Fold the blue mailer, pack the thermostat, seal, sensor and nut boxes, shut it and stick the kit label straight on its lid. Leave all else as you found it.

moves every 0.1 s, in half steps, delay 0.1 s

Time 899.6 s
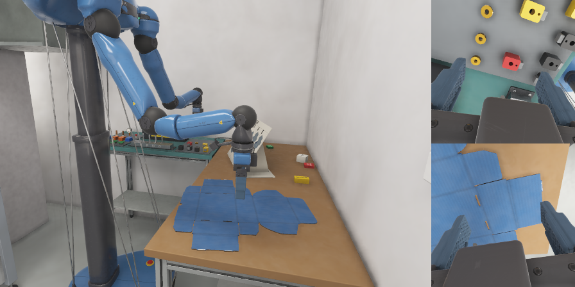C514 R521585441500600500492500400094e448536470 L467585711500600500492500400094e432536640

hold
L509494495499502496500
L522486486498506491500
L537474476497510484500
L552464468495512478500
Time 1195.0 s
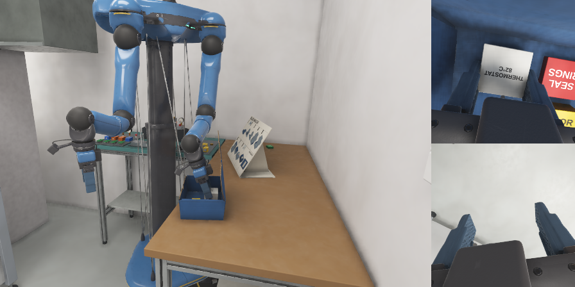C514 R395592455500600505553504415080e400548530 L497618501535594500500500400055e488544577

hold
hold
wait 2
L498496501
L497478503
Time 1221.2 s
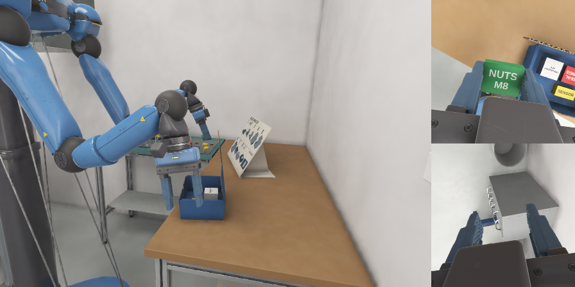C514 R486570389517596479598481493059e406552418 L491567539537593504514499401049e402555537

R557472575515496490496 L485532439498506504500
R551484583519494494500 L482536439498506504500
R544494591524492498500 L482538439498508504500
R537498598527490501500 L480538443500508506500
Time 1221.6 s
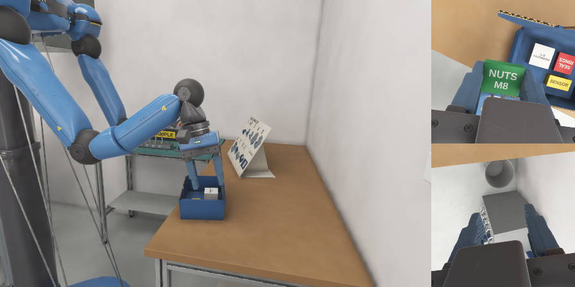C514 R499565406524597491597476493055e414547421 L488575526534594502509499400049e398556533

R532500602530488504497 L480540446500506506500
R524502601531488508507 L478540447500506506500
R517504599532488509500 L478540447499506508500
R507502594532490509500 L476540447499506508500
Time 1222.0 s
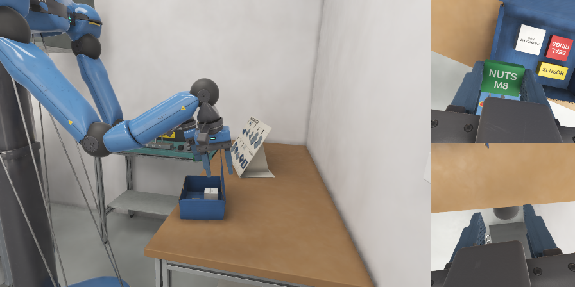C514 R505566429519597514598481497052e421542425 L483584514530595500504499400049e394558530

R499500591530490511500 L476538447501506507500
R496498572526492509500 L479530457501504504500
R496500548519494507503 L484522472501504504500
R498500523511498504500 L491512487
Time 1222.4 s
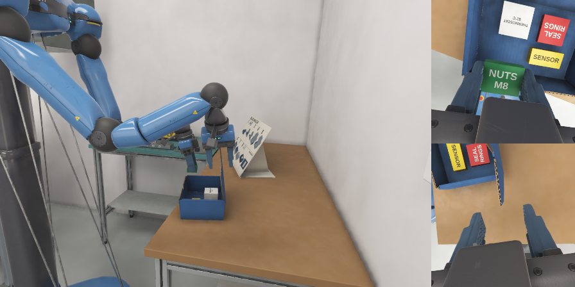C514 R506566446511593534599489500055e424539428 L479592503525597500501500400049e392558528

R499498508504500502495
hold
hold
R499500498500500500505
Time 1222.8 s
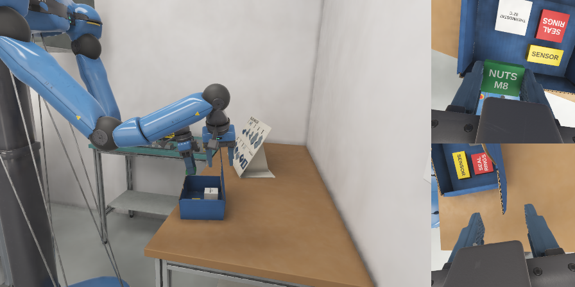C514 R506566448509592538600490500050e425539428 L478593502524597500500500400049e391558527

L499498498
hold
hold
hold
L508518501
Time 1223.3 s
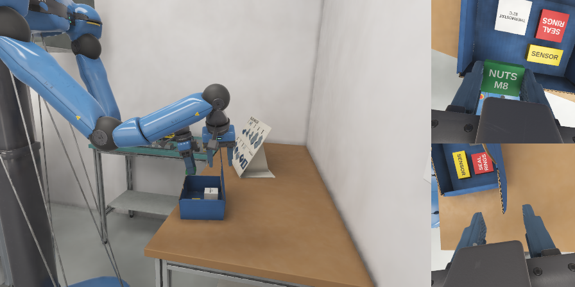C514 R505566448509592538600490500050e425539428 L478593502524597500500500400049e391558527

L517540501
L524562500
L526578499
L521586497499498498500
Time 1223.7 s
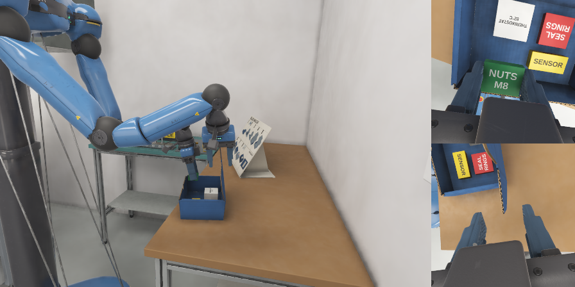C514 R505566448509592537600490500050e425539428 L481601502524597500500500400049e393558527

L515584495
L506562498
L503538500
L501522502
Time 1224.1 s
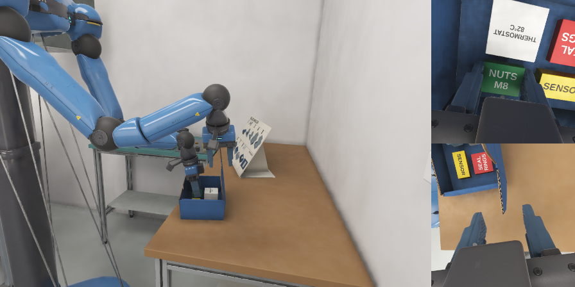C514 R506566448509592537600490500050e425539428 L485619502524597500501500400049e395557527

L501512502
hold
hold
hold
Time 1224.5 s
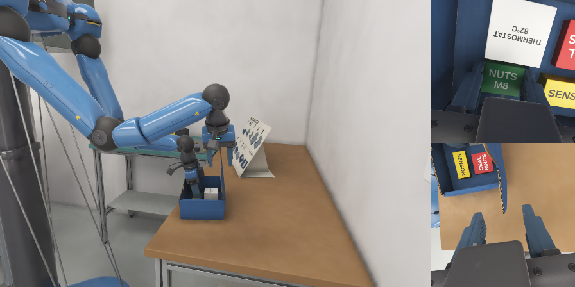C514 R505566448509592538600490500050e425539428 L485622502524597500501500400049e395557527

L500504500500500500514
hold
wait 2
L500500500
hold
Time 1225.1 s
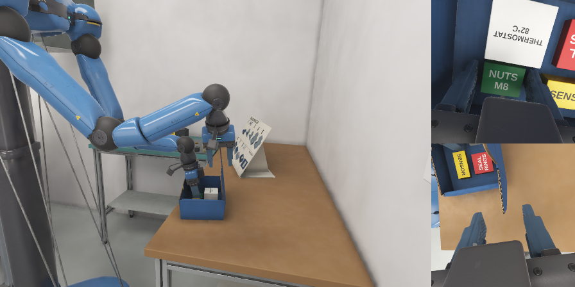C514 R505566448509592537600490500050e425539428 L485622502524597500501500400063e395557527

hold
hold
L497488500
L496470501
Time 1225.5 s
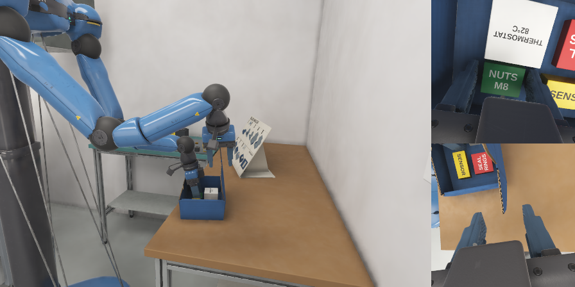C514 R505566448509592538600490500050e425539428 L485622502524597500501500400063e395557527

L493444501
L487416500
L482402507500504500503
L482402518500510500500
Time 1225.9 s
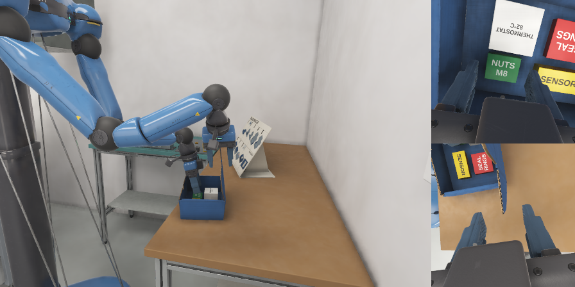C514 R506566448509592538600490500050e425539428 L484610502525597500501500400063e393558527

L484410530499518498497
L486420536502524499500
L489442539503530500500
L496470538501532502500
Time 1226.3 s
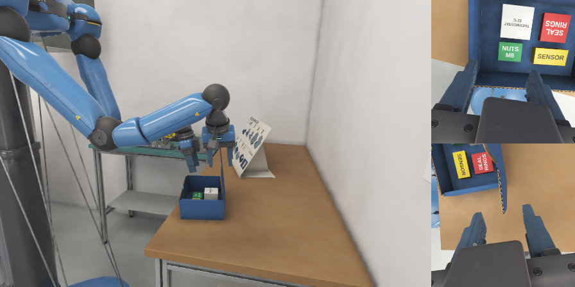C514 R505566448509592538600490500050e425539428 L480590508526597497488500401060e391559530

L502486536501534502500
L505488533500534500500
L506484534499534498500
L507480536499532496503
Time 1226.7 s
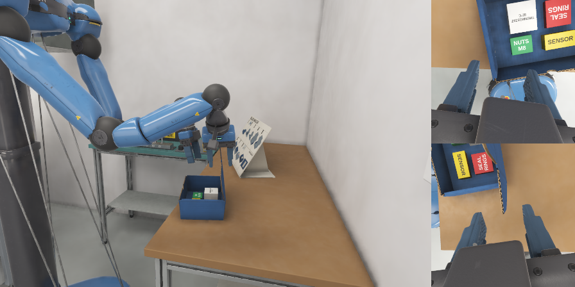C514 R505566448509592538600490500050e425539428 L480585516524597490463500407060e393558533

L509478535500532494497
L512478532501532492500
L513478531501532492500
L515478529501532492500
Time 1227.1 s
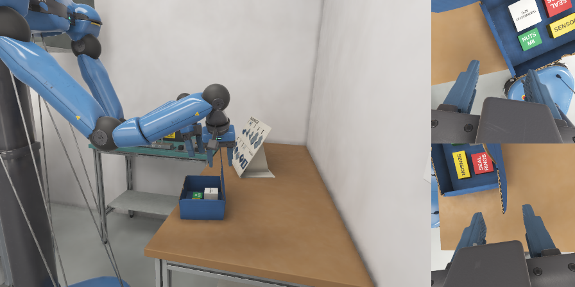C514 R505566448509592538600490500050e425539428 L482581523525595484441502419060e395558536

L517476525501530489500
L515474524501530489500
L515472521502530487500
L514474517502530487500
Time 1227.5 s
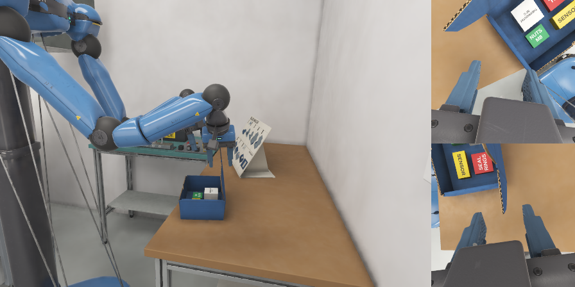C514 R505566448509592538600490500050e425539428 L486575529528593478424507436057e398557539

L513472515502530487500
L515468514504530486503
L518468511504530486497
L519470507505530488500
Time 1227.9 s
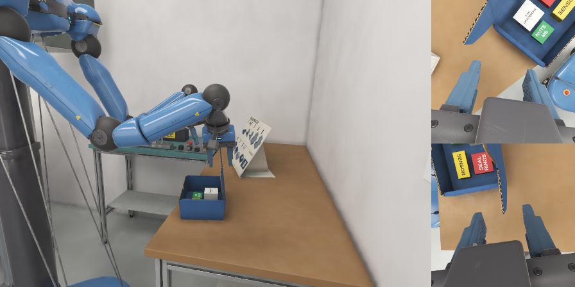C514 R505566448509592538600490500050e425539428 L489569533531591473412517456057e401555541

L528480505505530493495
L541496504503532503495
L551506504501532510500
L554508504500530513500
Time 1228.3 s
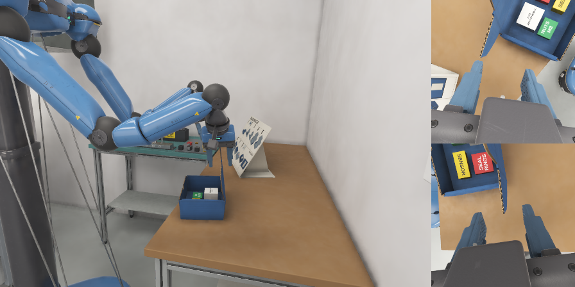C514 R505566448509592537600490500050e425539428 L495565534528591468405522478052e409551543

L546506505498524513500
L532502504498518510495
L518498503500512506500
hold
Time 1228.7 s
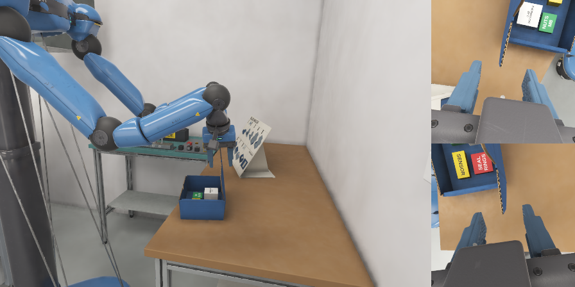C514 R506566448509592537600490500050e425539428 L506567535513592463401512497055e423540546

L497498500500500500500
hold
L500500500
hold
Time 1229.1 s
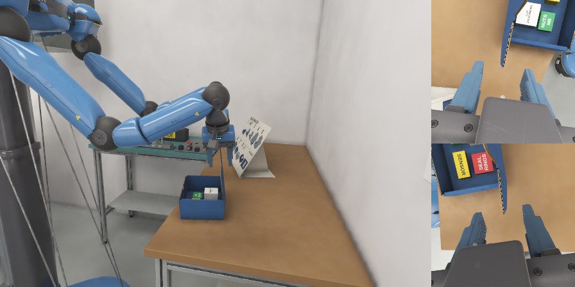C514 R505566448509592538600490500050e425539428 L506566535511592463401512500050e425539546

hold
L500498500
hold
hold
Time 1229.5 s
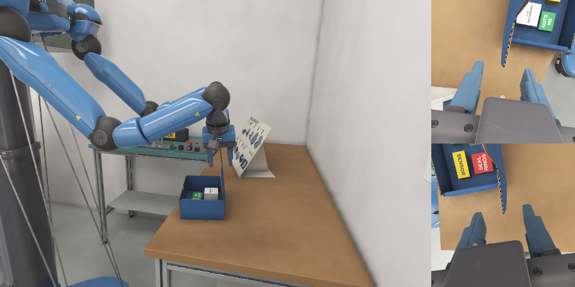C514 R506566448509592537600490500050e425539428 L507567535511592463401512499050e425539546

hold
R498510501500510497486 L499506496500500500486
R500522506502518496480 L499514490500500500480
R502532511502514496500 L503528485
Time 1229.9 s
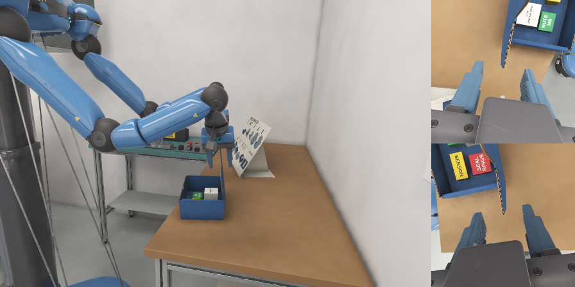C514 R505567448512592537599489495050e424540428 L506568534511592463401511499050e425539546

R506538516502506499475 L506540482500500500474
R507542518500500500500 L506544479
R506540516 L504542480
R505532512 L502532487
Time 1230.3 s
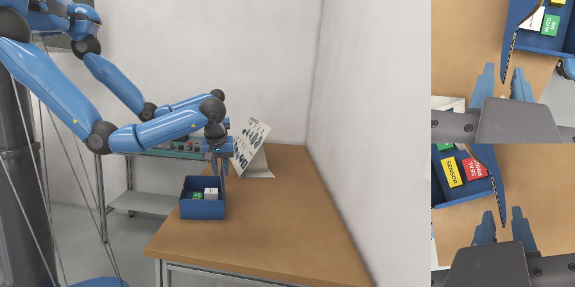C514 R507576452514592537599488491024e421542429 L508576530510592463401511500024e424540544

R502520509 L502520493
R498508504 L500508497
R498502501500500500503 L499500498500500497503
hold
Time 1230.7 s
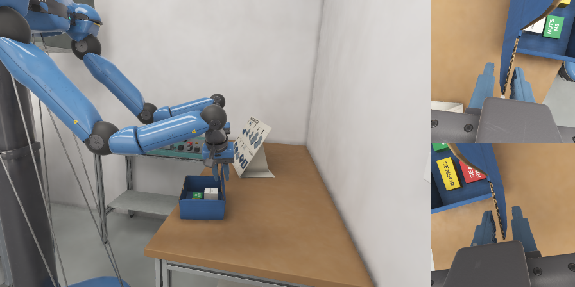C514 R507580453514592537599488491024e421543430 L508580529511592463401512500024e423541543

L500500500500500500500
hold
R500500500500500500495 L500498500500500500495
L498498501
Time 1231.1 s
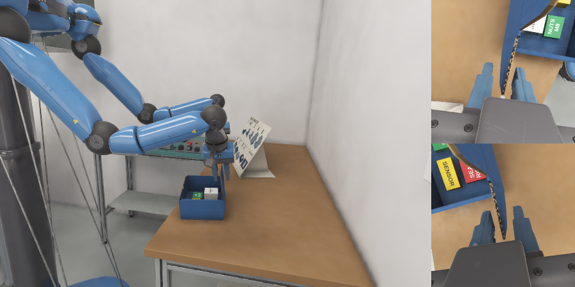C514 R507580454514592537599488491027e421542430 L508580528511592463401512500027e423541543

hold
R499498498500500500506 L500500500500500500505
hold
hold
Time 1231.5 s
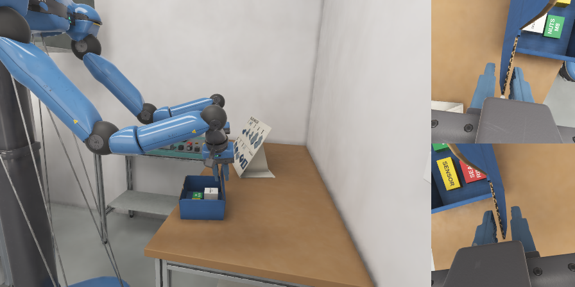C514 R507580453514592537599488491022e421542430 L508580529511592463401512500022e423541543

R500498500500502500477 L497496500500500500478
L496494501
R497500500
hold
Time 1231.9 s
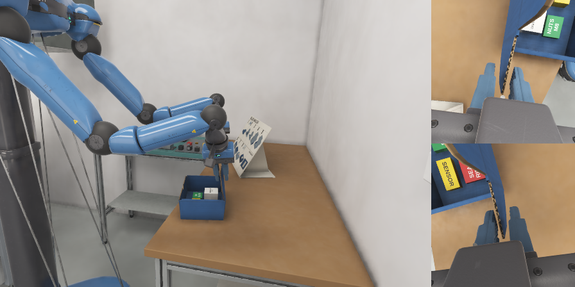C514 R507580453515592537599488490011e421543430 L508580529511592463401512500016e423541543

L499498498
hold
hold
hold
R497498500500506500500 L497500500498494501500
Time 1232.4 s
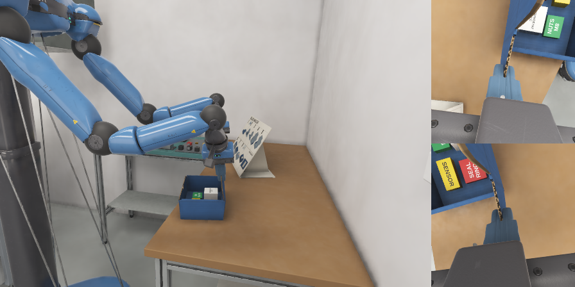C514 R507580453515592537599488490002e420543430 L508579529512592463401512499002e423541543

R496500501502512499500 L493500501498488501500
R493500501503516500500 L490500501498482501500
R491500502503520500500 L489500499498478501500
R489500502503524500500 L489500499497476500500
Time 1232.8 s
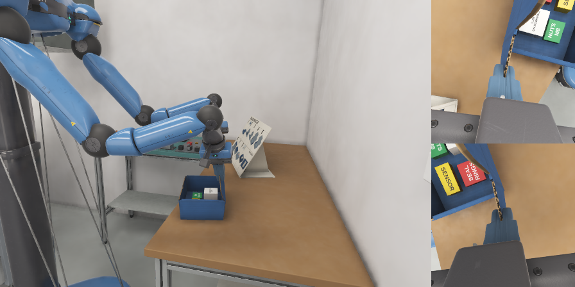C514 R506580453518591536597489480002e418544430 L506580529515592463401512489002e420543543

R487500503504526499500 L489500499496472501500
R487500503504528499500 L487500498496470501500
R488500505503528500500 L488500495496470501500
R488500505503528500500 L488502495496468501500
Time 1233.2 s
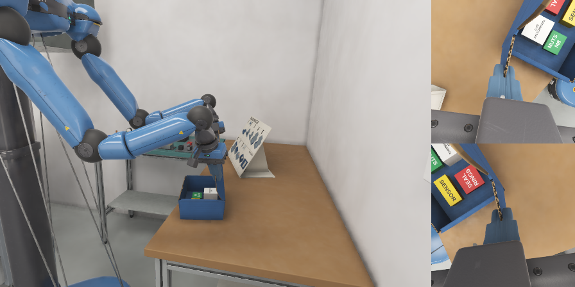C514 R504580454526590534591489460002e412549431 L504580528523591465406511468002e414548542

R490500506504530499500 L489502494496468501500
R491500508504530499500 L489502494496470501500
R491500508504530499500 L489500494496470501500
R491502508506528500500 L489500494497468503500
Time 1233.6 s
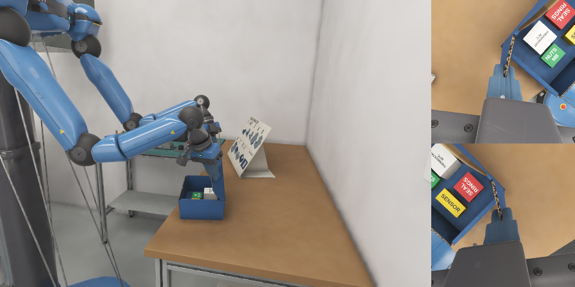C514 R502580455533589530580490441002e407552432 L502580527531589468416510446002e408552541

R491500508503528500500 L491500492496468501500
R491502508503530500500 L491502492496470501500
R491502508504530499500 L492502491496470501500
R492502509504528499500 L492502491496468501500
